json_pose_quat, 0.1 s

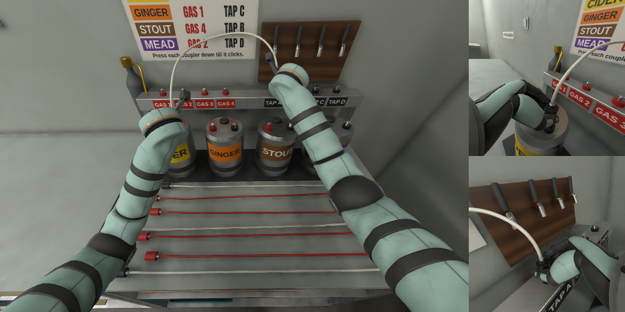R 811 -156 281, 76 41 -50, 48 -88 0, 14, tips 15 26 104, 19 51 105, 4 54 105. L 665 166 245, 78 -24 -58, -33 -94 -6, 16, tips 12 -25 104, 17 -53 105, 4 -53 105. Base. Head 0 32. Camera 214 -19 533, 70 1 -71, 0 -100 -1
{"right": {"position": [0.811, -0.156, 0.281], "rotation": [0.121, -0.840, -0.213, -0.484], "gripper": 0.014, "thumb": [0.015, 0.026, 0.104], "index": [0.019, 0.051, 0.105], "middle": [0.004, 0.054, 0.105]}, "left": {"position": [0.665, 0.166, 0.245], "rotation": [0.050, 0.873, -0.164, 0.456], "gripper": 0.016, "thumb": [0.012, -0.025, 0.104], "index": [0.017, -0.053, 0.105], "middle": [0.004, -0.053, 0.105]}, "base": [0.000, 0.000, 0.000], "head": [-0.001, 0.557]}

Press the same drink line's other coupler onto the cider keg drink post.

{"right": {"position": [0.813, -0.156, 0.273], "rotation": [0.124, -0.842, -0.214, -0.480], "gripper": 0.000, "thumb": [0.018, 0.062, 0.084], "index": [0.016, 0.026, 0.092], "middle": [0.004, 0.041, 0.100]}, "left": {"position": [0.666, 0.166, 0.244], "gripper": 0.000, "thumb": [0.014, -0.051, 0.093], "index": [0.016, -0.037, 0.098], "middle": [0.004, -0.043, 0.101]}}
